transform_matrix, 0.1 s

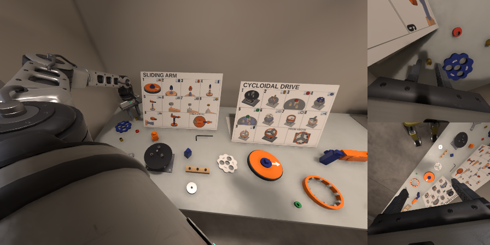R 341 -17 613, 0 0 -100, 0 100 0, 110. L 317 629 38, 0 -6 -100, -100 7 0, 36. Base. Head 41 46. Camera 101 53 534, 52 46 -72, 66 -75 0
right matrix: -1.000 0.000 0.001 0.341 0.000 1.000 0.001 -0.017 -0.001 0.001 -1.000 0.613; gripper: 0.110
left matrix: -0.072 -0.997 -0.004 0.317 -0.996 0.072 -0.056 0.629 0.056 0.000 -0.998 0.038; gripper: 0.036
base: 0.000 0.000 0.000
head: 0.721 0.800

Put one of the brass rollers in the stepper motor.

right matrix: -1.000 0.000 0.000 0.341 0.000 1.000 0.001 -0.017 0.000 0.001 -1.000 0.613
left matrix: -0.071 -0.997 -0.004 0.316 -0.996 0.072 -0.056 0.629 0.056 0.000 -0.998 0.027
head: 0.720 0.799
